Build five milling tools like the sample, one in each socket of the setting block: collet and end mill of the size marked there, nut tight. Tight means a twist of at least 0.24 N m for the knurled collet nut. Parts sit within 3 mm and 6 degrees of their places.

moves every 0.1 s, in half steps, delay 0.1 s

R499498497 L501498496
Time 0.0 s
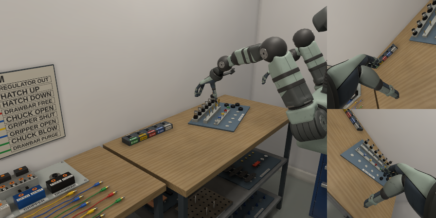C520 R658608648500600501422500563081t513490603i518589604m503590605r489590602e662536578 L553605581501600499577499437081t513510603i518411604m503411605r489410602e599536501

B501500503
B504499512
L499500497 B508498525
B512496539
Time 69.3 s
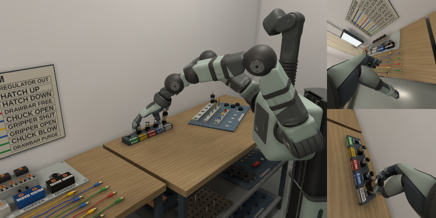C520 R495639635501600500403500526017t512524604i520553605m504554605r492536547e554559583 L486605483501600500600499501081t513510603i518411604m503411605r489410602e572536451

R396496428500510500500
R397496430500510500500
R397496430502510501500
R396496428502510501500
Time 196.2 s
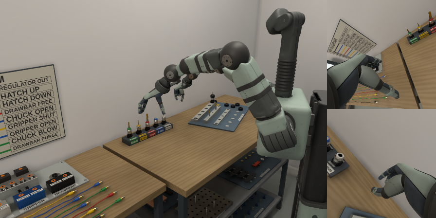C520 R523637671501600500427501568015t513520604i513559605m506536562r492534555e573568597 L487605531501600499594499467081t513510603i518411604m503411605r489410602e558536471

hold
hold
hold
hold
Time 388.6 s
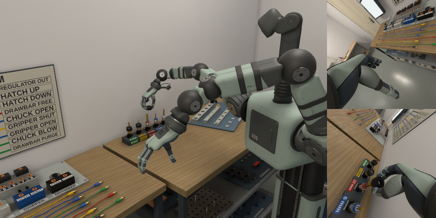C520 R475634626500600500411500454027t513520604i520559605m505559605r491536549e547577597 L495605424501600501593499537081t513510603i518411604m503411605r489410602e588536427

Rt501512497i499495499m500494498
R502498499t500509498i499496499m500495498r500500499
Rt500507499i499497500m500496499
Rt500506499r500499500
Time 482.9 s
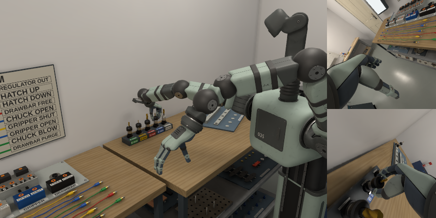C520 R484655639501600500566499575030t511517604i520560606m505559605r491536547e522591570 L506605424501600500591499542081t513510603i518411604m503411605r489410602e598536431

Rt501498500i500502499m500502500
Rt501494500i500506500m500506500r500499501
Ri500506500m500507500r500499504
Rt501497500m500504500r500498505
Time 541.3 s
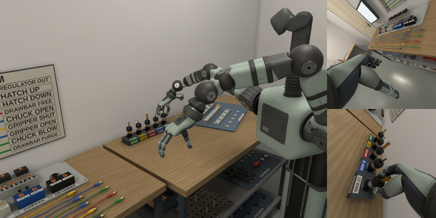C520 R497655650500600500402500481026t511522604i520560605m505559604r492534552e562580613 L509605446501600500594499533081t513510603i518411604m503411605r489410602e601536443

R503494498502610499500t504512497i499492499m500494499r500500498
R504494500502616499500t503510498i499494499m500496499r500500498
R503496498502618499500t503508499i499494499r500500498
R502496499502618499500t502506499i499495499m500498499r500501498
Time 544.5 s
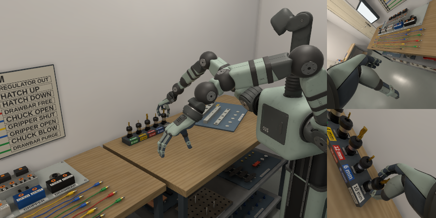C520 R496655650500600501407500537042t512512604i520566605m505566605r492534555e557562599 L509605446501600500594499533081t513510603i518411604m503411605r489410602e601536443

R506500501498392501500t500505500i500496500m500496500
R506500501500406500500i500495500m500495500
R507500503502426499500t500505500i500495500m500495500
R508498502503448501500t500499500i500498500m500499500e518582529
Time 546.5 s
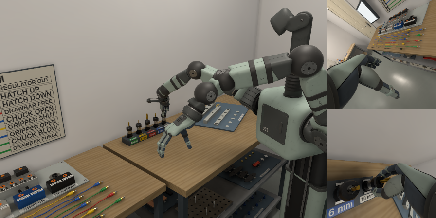C520 R497655650501600500523500597028t512518604i520559605m505558605r492536548e541571583 L509605446501600500594499533081t513510603i518411604m503411605r489410602e601536443

R502498496500576500500t501504500i500498500m500499500r500500501
R502498496500548500500t501502500i501500500
R505498497498524501500t501500500i500501500m500500501r500500499
R505498497t501500500m500501500
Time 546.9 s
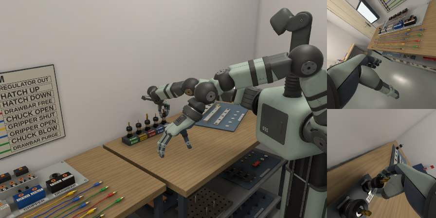C520 R496655650501600500565499576029t511517605i520560605m505559605r492536549e535592583 L509605446501600500594499533081t513510603i518411604m503411605r489410602e601536443

Rt501499500i500501500
Ri500502500m500501499
Rt501497500i500504500m500503500
Rt501494500i500505500m500506500r500499503
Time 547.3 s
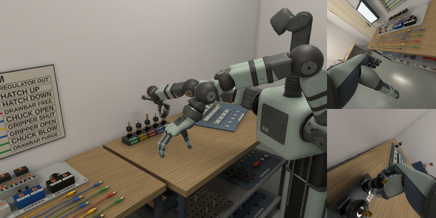C520 R496655650501600500566500575032t512516605i520562605m505560605r492535548e535593583 L509605446501600500594499533081t513510603i518411604m503411605r489410602e601536443

Rt500496500r500499505
Rt500498500r500499505
R503496498501492502500r500499504
R503496498501466502500r500500503
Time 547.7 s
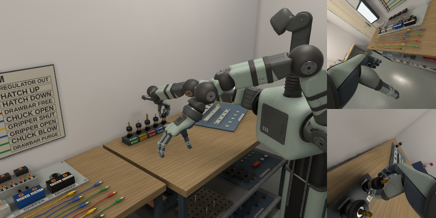C520 R496655650501600499566500575041t512512605i520566605m505566605r492534553e535593584 L509605446501600500594499533081t513510603i518411604m503411605r489410602e601536443

R503496498500438500500r500500502
R503496498500414500500e528394499
R505496497500400500500
R505498497499390503500
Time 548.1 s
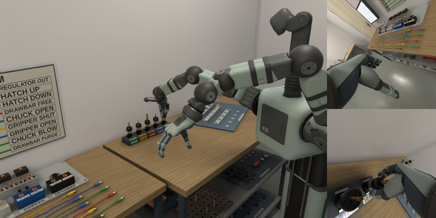C520 R496655650501600500524500597042t512512605i520566605m505566605r492534555e538577583 L509605446501600500594499533081t513510603i518411604m503411605r489410602e601536443

R503498498499384503500
R503500498499382503500
R503500498499382503500
R504500500499380503500
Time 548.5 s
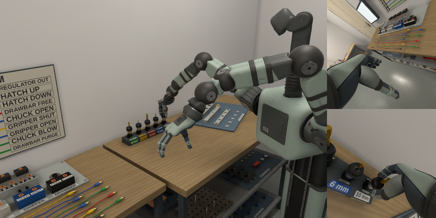C520 R496655650501600500444500583042t512512605i520566605m505566605r492534555e549562589 L509605446501600500594499533081t513510603i518411604m503411605r489410602e601536444

R504498502499380503500
R504498502498380501500
R503500501498382501500t500502500i500499500m500498500
R504500500501394502500t500505500i500495500m500495500
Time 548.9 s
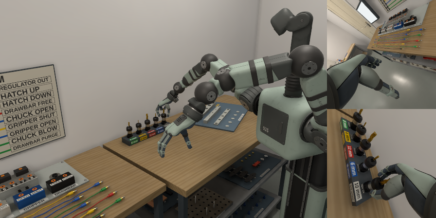C520 R496655650500600500401500512042t512512605i520566605m505566605r492534555e559566604 L509605446501600500594499533081t513510603i518411604m503411605r489410602e601536443

R504502500501410502500t500505500m500495500
R508500502502430499500t500505500i500495500m500495500e527606547
R509498504500452500500t500503500i500499500m500499500
R507494500500482500500t501512497i499496499m500496498r500500499
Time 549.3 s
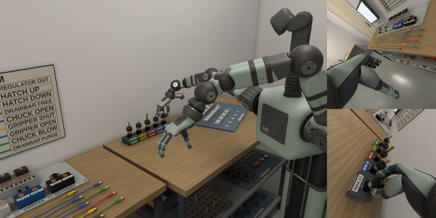C520 R497655650500600500413500451031t513517605i520560605m505560605r492534555e566591618 L509605446501600500594499533081t513510603i518411604m503411605r489410602e601536443

R505496497500514500500t502522493i499490497m500491496r500500497
R503496493500542500500t502525492i499487497m500489496
R504494495500564500500t502522493r500500498
R503494498500582500500t503523492i498486496m499488496r500500498
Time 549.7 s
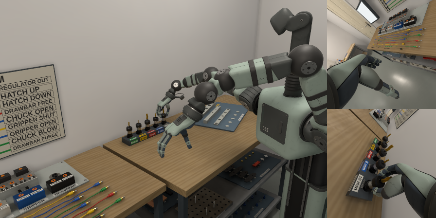C520 R497656650500600500406500467026t512521604i520560605m505559604r492534553e564585616 L509605446501600500594499533081t513510603i518411604m503411605r489410602e601536443

R503494498500600500500t504521494i498488497m499489497r500500498
R503494498502610499500t504515496i498491498m500492498r500500498
R503494498502614499500t504512498i499493499m500494499r500500498
R502494499502618499500t504508498i499495499m500496499r500500498
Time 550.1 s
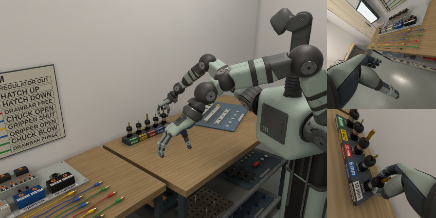C520 R497655650500600500407500538027t512520604i520560605m505559605r492534550e557566602 L508605446501600500594499533081t513510603i518411604m503411605r489410602e601536443

R502496499502618499500t503506499i500496499m500497499r500501498
R502496499501618497500t502504499i500497499m500498499
R501496497501620497500t501504499r500501500
R499496498502618499500t501507498i499496499
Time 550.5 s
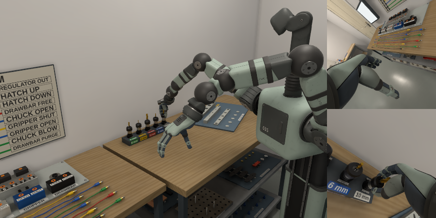C520 R497655650501600500466500594028t513518604i520560605m505559605r492535548e548562588 L509605446501600500594499533081t513510603i518411604m503411605r489410602e601536443

R499496498502618499500t502511498i499495499m500496499r500501500
R500496500502612499500t503517496i499493499m500493498
R502498499500594500500t504519495i499491498m500492497r500501499
R503498498500572500500t502511498i499495499m500495499
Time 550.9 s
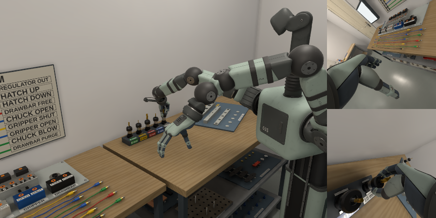C520 R496655650501600500544499590027t512519604i520559605m505558605r492536548e537578582 L508605446501600500594499533081t513510603i518411604m503411605r489410602e601536443

R503498498500542500500t500501500i500499500m500499500r500499500
R503498498500520500500t500499500i500501500m500501500r500499501
Rt501499500i500501500m500501500
R505498497498502501500t501499500i500502500m500501500
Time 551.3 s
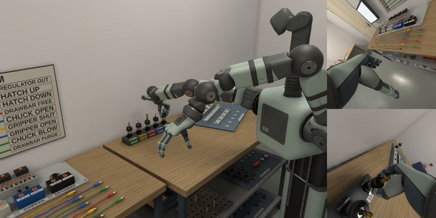C520 R496655650501600501566499575030t511517604i520560605m505559605r492535548e535593583 L509605446501600500594499533081t513510603i518411604m503411605r489410602e601536443

Rt501499500m500502500
Rt501496500i500504500m500505500
Rt501495500i500504500m500506500r500499503
Rt501497500i500504500r500499504
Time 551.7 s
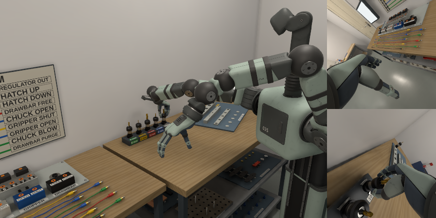C520 R496655650501600500566500575036t512515604i520563605m505563605r492535549e535594583 L509605446501600500594499533081t513510603i518411604m503411605r489410602e601536443

R503496498500498500500r500499505
R503496498500478500500
R503498498500448500500r500500503
R503496498498422501500
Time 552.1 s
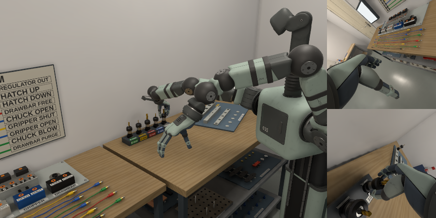C520 R496655650501600500558500581041t513513604i520566605m505566605r492534554e535591583 L508605446501600500594499533081t513510603i518411604m503411605r489410602e601536443

R505496497499404503500r500500501
R505496497499394503500e548402517
R505498497501388502500
R503498498501384502500
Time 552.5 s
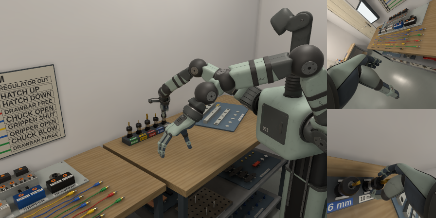C520 R496655650501600500492500600041t513512604i520566605m505567605r492534555e542569585 L509605446501600500594499533081t513510603i518411604m503411605r489410602e601536443

R503500498499380503500
R503500498498382501500
R503498501498380501500
R503498501499380503500
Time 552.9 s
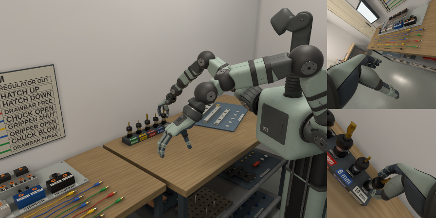C520 R497655649501600501420500560041t513512604i520566605m505567605r492534555e554561595 L509605446501600500594499533081t513510603i518411604m503411605r489410602e601536443

R504500502499378503500
R503500501499388503500t500504500i500496500m500496500
R504500500500406500500t500505500i500495500m500495500
R507500500500424500500t500505500i500495500m500495500
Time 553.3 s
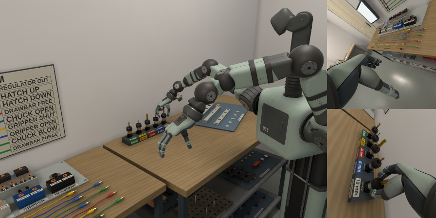C520 R496655649499600500402499481037t513514604i520564605m505564605r492534555e561574610 L509605446501600500594499533081t513510603i518411604m503411605r489410602e601536443

R507498503500444500500t500501500i500499500m500499500e526588533
R508496505501470502500t500511498i499496499m500496498r500500499
R504494495498502501500t502525493i498488497m500488496r500500497
R506498494500532500500t503535486i498482495m499483494e487460487
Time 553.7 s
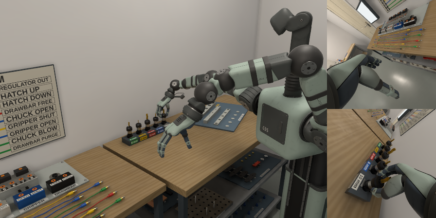C520 R497656650499600500413500450028t513519604i520560605m505560604r492534555e566591618 L508605446501600500594499533081t513510603i518411604m503411605r489410602e601536443

R503496493500556500500r500500498e472424466
R504494495499574498500t504528490i499484496m500487496r500500498
R503494498500592500500t505520494i499489498m500491498r500500498
R503496498502606499500t505513497i499493499m500494499r500500498
